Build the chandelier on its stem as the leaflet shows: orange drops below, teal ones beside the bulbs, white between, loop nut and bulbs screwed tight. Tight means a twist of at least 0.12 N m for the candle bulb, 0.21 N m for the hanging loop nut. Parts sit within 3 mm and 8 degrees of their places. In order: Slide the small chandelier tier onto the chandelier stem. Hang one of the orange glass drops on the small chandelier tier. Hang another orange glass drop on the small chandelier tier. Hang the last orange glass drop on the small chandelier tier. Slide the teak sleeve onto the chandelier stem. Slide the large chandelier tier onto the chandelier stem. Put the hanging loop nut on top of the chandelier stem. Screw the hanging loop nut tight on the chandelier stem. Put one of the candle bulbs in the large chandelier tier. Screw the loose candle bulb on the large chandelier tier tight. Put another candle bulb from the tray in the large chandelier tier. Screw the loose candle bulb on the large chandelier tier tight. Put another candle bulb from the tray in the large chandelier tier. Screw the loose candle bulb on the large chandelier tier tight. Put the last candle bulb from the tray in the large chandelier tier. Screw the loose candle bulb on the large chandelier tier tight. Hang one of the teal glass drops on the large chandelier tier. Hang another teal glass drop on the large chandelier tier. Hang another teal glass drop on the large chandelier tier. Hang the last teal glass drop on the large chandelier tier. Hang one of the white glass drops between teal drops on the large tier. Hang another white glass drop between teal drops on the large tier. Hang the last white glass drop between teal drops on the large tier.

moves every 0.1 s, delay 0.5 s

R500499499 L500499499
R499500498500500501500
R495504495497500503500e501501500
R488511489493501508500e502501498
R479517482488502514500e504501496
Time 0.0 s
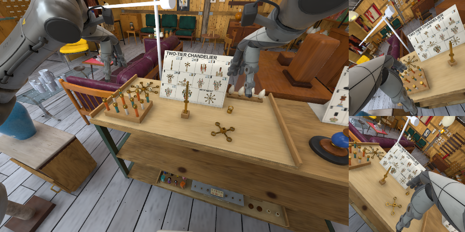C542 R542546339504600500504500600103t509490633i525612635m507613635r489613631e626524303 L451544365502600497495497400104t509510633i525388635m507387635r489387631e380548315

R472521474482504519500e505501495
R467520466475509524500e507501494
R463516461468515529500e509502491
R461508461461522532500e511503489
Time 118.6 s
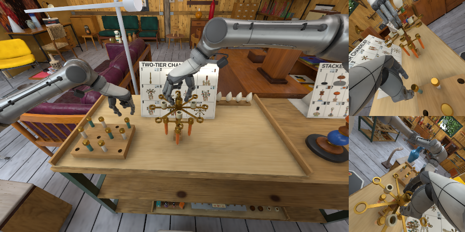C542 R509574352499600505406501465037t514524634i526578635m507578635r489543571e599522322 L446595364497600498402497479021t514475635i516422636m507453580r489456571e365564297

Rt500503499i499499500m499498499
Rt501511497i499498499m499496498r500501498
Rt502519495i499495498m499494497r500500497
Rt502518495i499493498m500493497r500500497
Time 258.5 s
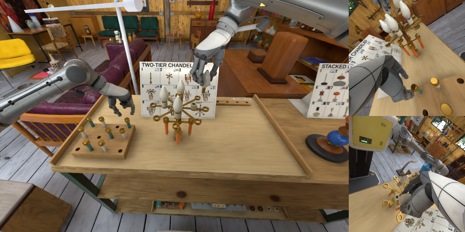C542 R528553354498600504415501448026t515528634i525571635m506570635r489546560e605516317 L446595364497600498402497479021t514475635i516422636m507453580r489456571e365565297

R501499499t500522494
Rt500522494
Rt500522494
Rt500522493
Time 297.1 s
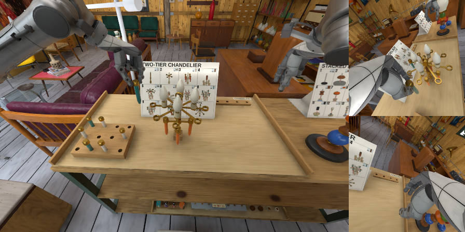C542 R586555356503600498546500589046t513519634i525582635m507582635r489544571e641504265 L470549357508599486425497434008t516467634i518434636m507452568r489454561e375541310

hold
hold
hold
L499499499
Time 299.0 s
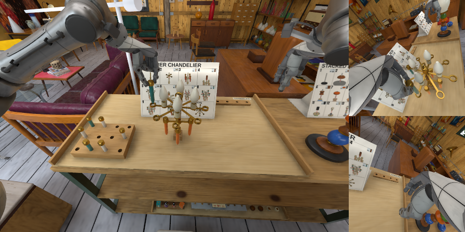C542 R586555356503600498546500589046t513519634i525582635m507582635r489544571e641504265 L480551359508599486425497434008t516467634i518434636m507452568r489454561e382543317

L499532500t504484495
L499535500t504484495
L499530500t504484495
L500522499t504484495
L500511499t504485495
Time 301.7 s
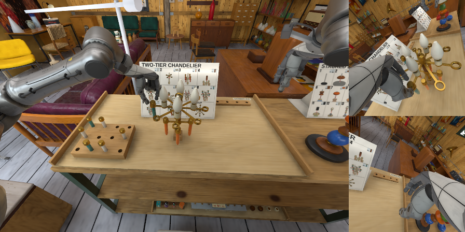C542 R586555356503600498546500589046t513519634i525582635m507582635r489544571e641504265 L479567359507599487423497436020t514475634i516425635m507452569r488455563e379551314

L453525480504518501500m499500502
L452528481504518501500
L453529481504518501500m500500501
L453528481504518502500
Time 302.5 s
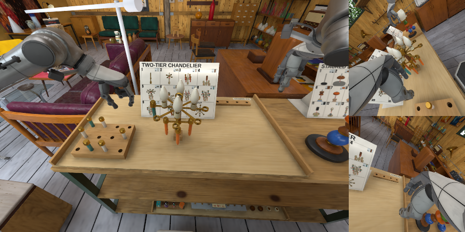C542 R586555356503600498546500589046t513519634i525582635m507582635r489544571e641504265 L451571347501600500402501480021t514476634i516423635m506453580r489456571e360552291

L461523480503515501500e493487472
L470518485502512502500
L481511490501507502500
L492505496500503501500
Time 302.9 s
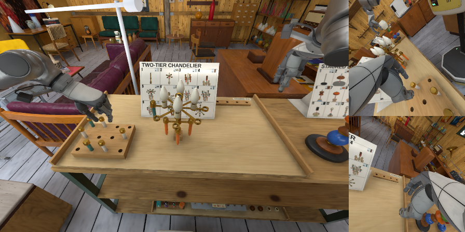C542 R586555356503600498546500589046t513519634i525582635m507582635r489544571e641504266 L431583339500600507400500506021t514476634i516423635m507453580r489456571e352552273

L498501498
hold
hold
hold
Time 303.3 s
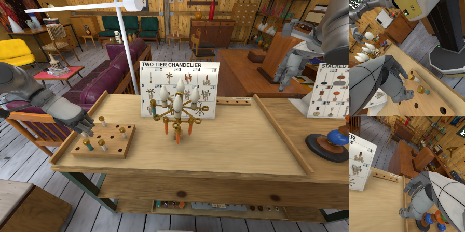C542 R586554356503600498546500589046t513519634i525582635m507582635r489544571e641504266 L414593331502599513404498529021t514476634i516423635m507453580r489456571e348545259

hold
hold
L501511499
L501521499t500499500i500501500
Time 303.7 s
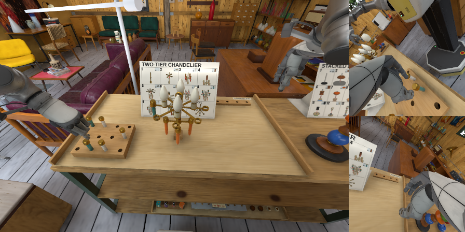C542 R586555356503600498546500589046t513519634i525582635m507582635r489544571e641504266 L412594331501599513405497531021t514476634i516423635m507453580r489456571e348545259

L501523499t501495500i500505500
L500517499t501492500i500508500
L500509499t502490500i501510500
Lt502490500i501511500
L501499499t500499499i500502499
Lt500495498i501506498m500500498r500500498
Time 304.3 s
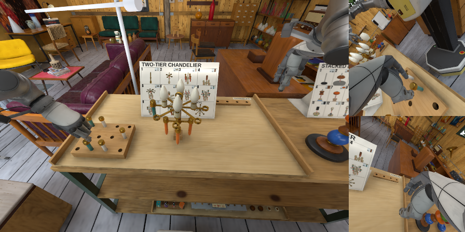C542 R586555356503600498546500589046t513519634i525582635m507582635r489544571e641504266 L412600331501599512405497531021t514475634i516423635m507453580r489456571e348549260

Lt501489496i502511496m500500496r500500497
Lt501487496i502512496r500500497
Lt501487496i501513496m500500497r500500497
Lt501487496m500500497r500500497
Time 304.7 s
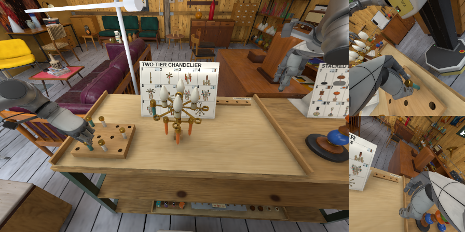C542 R586555356503600498546500589046t513519634i525582635m507582635r489544571e641504266 L412603331501599513405497531008t516467635i517431636m507453580r489456571e348551260

Lt501487496m500500497r500500497
L501499499t501487497m500500497r500500497
Lt501488497m500500497r500499497
Lt501487497m500500497r500499497
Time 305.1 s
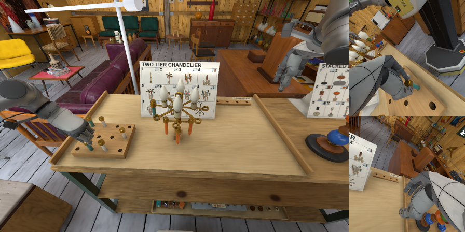C542 R586555356503600498546500589046t513519634i525582635m507582635r489544571e641504266 L413604331501599513405497531007t516466634i517433635m507453576r489456569e348551260

Lt501487496m500500497r500499497
Lt501487496m500499497r500499498
L501489499t501487496
L501472499t501487496r500498499
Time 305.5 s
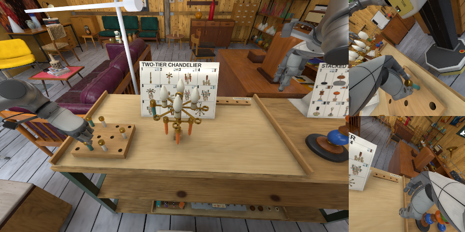C542 R586555356503600498546500589046t513519634i525582635m507582635r489544571e641504266 L413604331501599513405497531007t516466633i517433635m507453573r489456565e348551260

L504457500500501500500t501487496
L508449500500504500500t500487496
L518450500500507500500t500488496i502513496
L532455500499508500500t500488496
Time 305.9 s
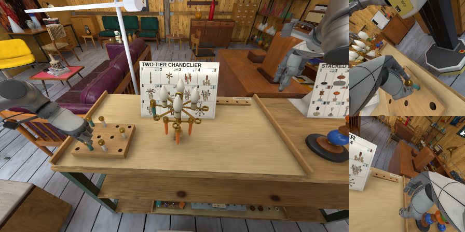C542 R586555356503600498546500589046t513519634i525582635m507582635r489544571e641504266 L413603331501599513405497531007t516466634i517433635m507452569r489455561e348550260

L543463499499508500500t500487496e513510544
L549470498500507500500t500487496e516509547
Re499499501 L552475497500507500500t500487497e520509548
L552478497500507499500t500487497e524507549
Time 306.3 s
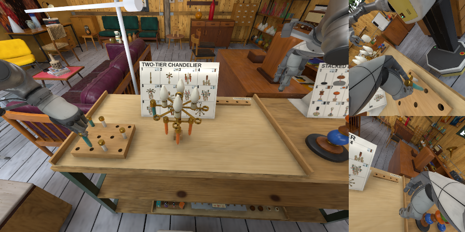C542 R586555356503600498546500589046t513519634i525582635m507582635r489544571e641504266 L414588331501599513406497533008t516466634i517433635m507452568r489453560e349545262

L551478498500507499500t500487496
L551477498500507499500t500487496
L552477497500507499500t500487496
L552477496500507499500t500488496
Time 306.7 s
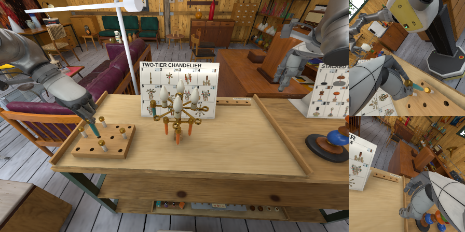C542 R586555356503600498546500589046t513519634i525582635m507582635r489544571e641504266 L433570331502599512411496545008t516466634i517433635m507452568r489453560e356549283

L552477495500507499500t500488496
L551478496500507498500t500487496
L551478497500507498500t500487496
L552477499500506499500t500487496
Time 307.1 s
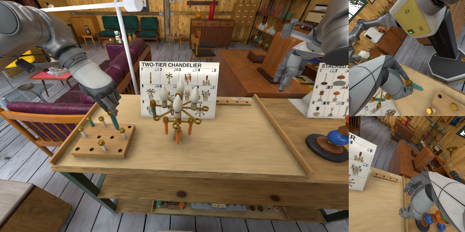C542 R586555356503600498546500589046t513519634i525582635m507582635r489544571e641503265 L455561330503599512416496554008t516466634i517433635m507452568r489453560e369549304

L552483499500507499500t500487496e549487528
L549495498501508499500t500487497e547492523
L537507498501508499500t500487497
L519517498500506498500t500487496
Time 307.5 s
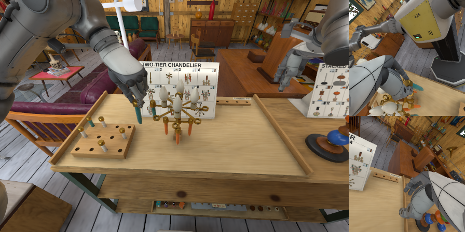C542 R586555356503600498546500589046t513519634i525582635m507582635r489544571e641503265 L477551329504599511422497563008t516466634i517433635m507452568r489453560e388545321

L505517499500503498500t500487496
L499509499t500487496
Lt500488496
Lt500488496
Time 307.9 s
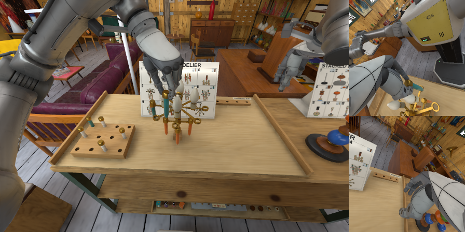C542 R585555356503600498546500589046t513519634i525582635m507582635r489544571e641503265 L497546329505599511429496570008t516466634i517433635m507452568r489453560e404540330

Lt500487496
L499500499t500487496
Lt500487496
Lt500487496
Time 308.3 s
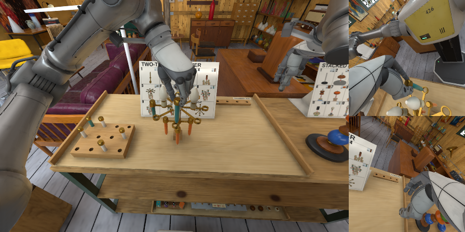C542 R585554356503600498546500589046t513519634i525582635m507582635r489544571e641503265 L502552329507599510433497574008t516466634i517433635m507452568r489453560e409544332

Lt500487496
Lt500487496
Lt500487496
Lt500488496
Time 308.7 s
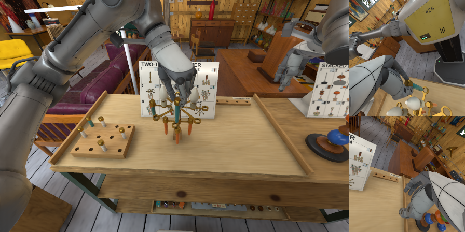C542 R585555356503600498546500589046t513519634i525582635m507582635r489544571e641503265 L502552329507599510433497574008t516466634i517433635m507452568r489453560e408544332

Lt499488496
L498499499t499488497
L497499499t499487497
Lt499487497
Lt500487496
Lt499487496
L499500499t499487496
L498503499t499487496
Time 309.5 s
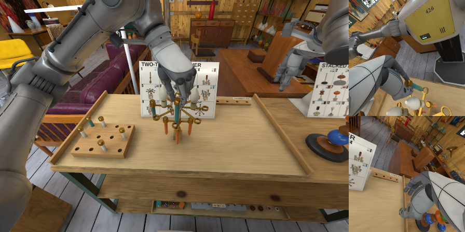C542 R585555356503600498546500589046t513519634i525582635m507582635r489544571e641503265 L502552329507599510433497574008t516467634i517433635m507452568r489453560e408544332

L497508498t499487496
L497518498t499487496
L498528498t499487496
L498535498t499487496
L498536498t499487496
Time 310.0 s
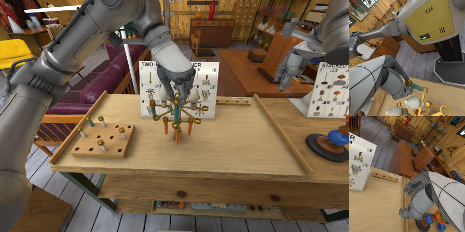C542 R585555356503600498546500589046t513519634i525582635m507582635r489544571e641503265 L502552329507599510433497574008t516466634i517433635m507452568r489453560e408545332

L499531498t499487496
L499523498t499487496
L499512499t499487496
Lt499487496
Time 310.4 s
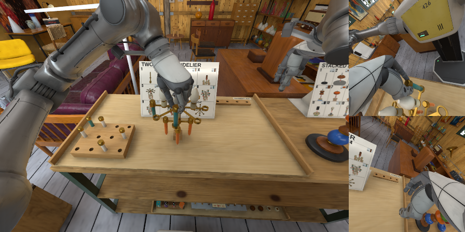C542 R585555356503600498546500589046t513519634i525582635m507582635r489544571e641503265 L501562329507599510433497574008t516466634i517433635m507452568r489453560e405552331

Lt499487496
Lt499487496
Lt499487496
Lt499487496
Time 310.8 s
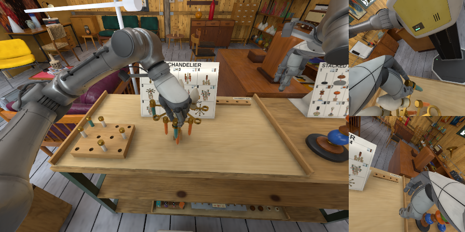C542 R585555356503600498546500589046t513519634i525582635m507582635r489544571e641503265 L501573328507599510433497574008t516466634i517433635m507452568r489453560e404559330

Lt499487496
Lt499490497i501510497
L499500499t500497499i501503499
Lt500501500i500499500
hold
Li500499500
L499500499t500501500i500499500
L499497499t500503500i500497500
L498483499500499500500t499507500i500493500m500500502r500502503
L494470501500498500500m500501507r500503507
L477477507499495501500m500502508r500503507e482482493
L459493514498493501500m499501508r500501506e468495484
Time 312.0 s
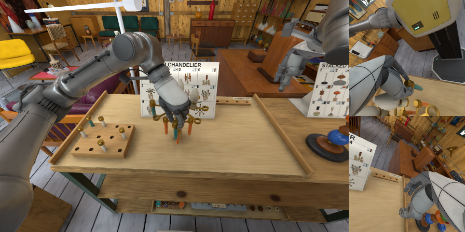C542 R585555356503600498546500589046t513519634i525582635m507582635r489544571e641503265 L501574329507599510433497574011t515468634i517431635m507452568r489453560e404559330

L450507517498492501500m499500505r500500504e461506478
L449514518498493501500r500500503e462509476
L449515517498493502500m500499502e465507475
L450514517499493502500e467505474
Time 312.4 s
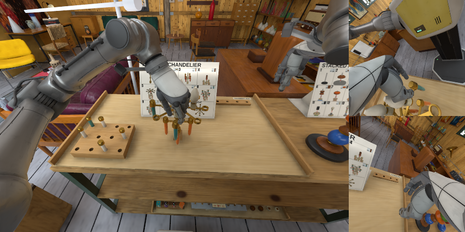C542 R585555356503600498546500589046t513519634i525582635m507582635r489544571e641503265 L499567329507599510431497572020t514475634i517424635m507453573r489456565e403555330

L450515517499493502500m500500501
L449517517498493502500
L449517518498493502500
L449516518499493502500
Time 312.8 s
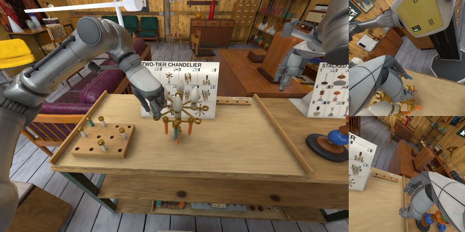C542 R586554356503600498546500589046t513519634i525582635m507582635r489544571e641503265 L476571338504600507422498563021t514475634i517423635m506453579r489456571e384556318

L449515519499493502500
L449514520499493502500
L449515519499493502500
L448516518499493502500e491499488
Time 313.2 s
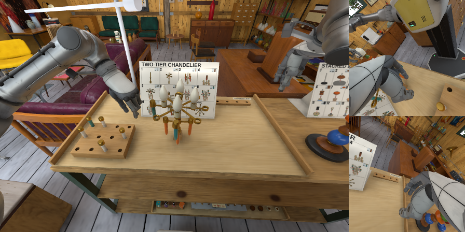C542 R586555356503600498546500589046t513519634i525582635m507582635r489544571e641503265 L454578346502600505416499555021t514475634i517423635m507453580r489456571e372558307

L448516517499493502500e492498489
L449516517499493502500e495499493
L450515517499493502500
L453513516499494502500
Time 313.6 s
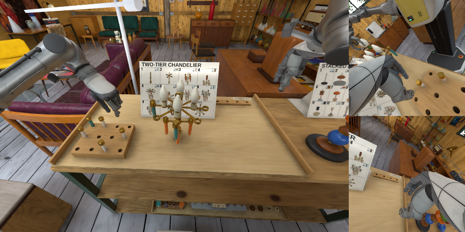C542 R586555356503600498546500589046t513519634i525582635m507582635r489544571e641503265 L435583353500600503412498547021t514475634i517423635m507453580r489456571e366559300

L464509513499495502500
L476507509499497502500
L488503505
hold
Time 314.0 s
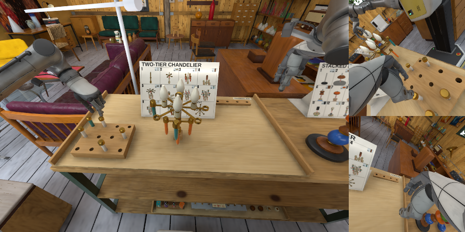C542 R586554356503600498546500589046t513519634i525582635m507582635r489544571e641503265 L410591361498600501407498536021t514475634i517423635m507453580r489456571e362558293

hold
hold
hold
hold
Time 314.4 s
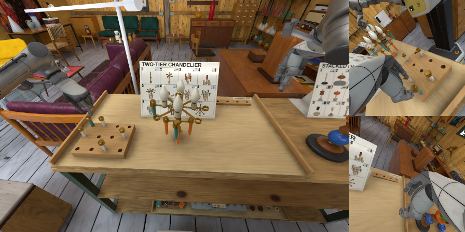C542 R586554356503600498546500589046t513519634i525582635m507582635r489544571e641503265 L399595365497600499405498531021t514475634i517423635m507453580r489456571e362559294

hold
hold
hold
L502499499
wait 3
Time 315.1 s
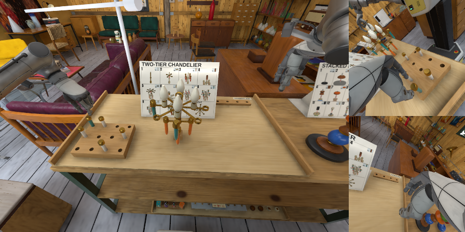C542 R586554356503600498546500589046t513519634i525582635m507582635r489544571e641503265 L398595366497600499405497531021t514475634i517423635m507453580r489456571e363559294

L501509498
L501519498t500499500
L501521499t501496500i500504500
L500516499t501492500i499508500
L500508499t502490500i500510500
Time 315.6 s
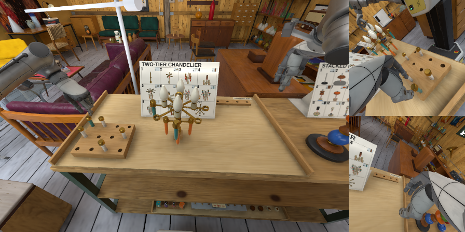C542 R586554356503600498546500589046t513519634i525582635m507582635r489544571e641503265 L399595366497600499405497531021t514475634i517423635m507453580r489456571e363559294

L501502499t502490500i501511500
Lt500499500i500502500
Lt500495498i501506498m500500498r500500499
Lt501489496i502511496m500500496r500500497
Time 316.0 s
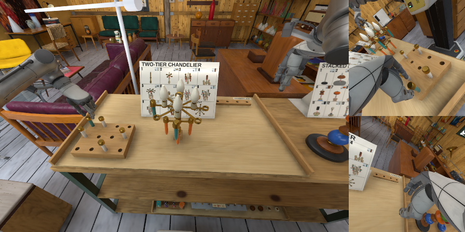C542 R586554356503600498546500589046t513519634i525582635m507582635r489544571e641503265 L399602366497600499405497532017t515473634i517425635m507453580r489456571e363563294

Lt501487496i502512496
L500496499t501486496i501513496m500500497r500500497
L500482499t501486496i501513496m500500497r500500497
L500466499t501486496m500500497r500500497
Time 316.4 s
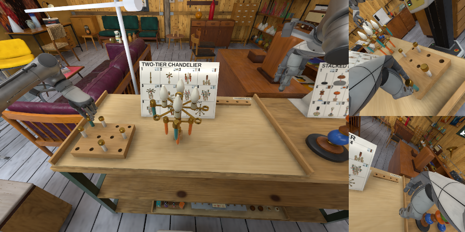C542 R586554356503600498546500589046t513519634i525582635m507582635r489544571e641503265 L399603366497600499405497531008t516467635i517432636m507453580r489456571e363563294

L502453498500502500500t501486496m500500497r500499497
L506447496500504500500t501486496m500500497r500499497e505477511
L514445495500506500500t501486496m500500497r500499497e505470510
L521448492500507500500t501487496m500500497r500499497e507469511
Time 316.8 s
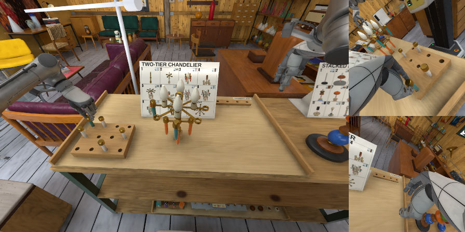C542 R586554356503600498546500589046t513519634i525582635m507582635r489544571e641503265 L399602366497600499405497532007t516466634i517433635m507453576r489456567e363562294

L529454489500508500500t501487496m500499497e508476510
L536462486500508500500t501487496r500499499
L541470483499507500500t501487496m500499498r500499499
L545476481499507499500t501487496
